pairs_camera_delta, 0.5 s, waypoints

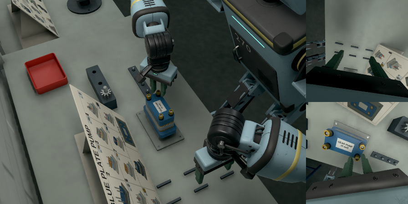R 19 -39 1098, 1 61 79, -88 -37 30, 25. L 161 186 857, 2 61 79, -89 36 -26, 78. Base. Camera 992, -1 -61 -79

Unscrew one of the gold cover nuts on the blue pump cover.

R: position x=+0 y=+0 z=+1 rotation rx=+0.8 ry=+41.5 rz=+53.5 | L: position x=+0 y=+1 z=+1 rotation rx=+0.0 ry=+0.1 rz=+0.0 | base forward=-1 left=+0 turn_left=+0.0
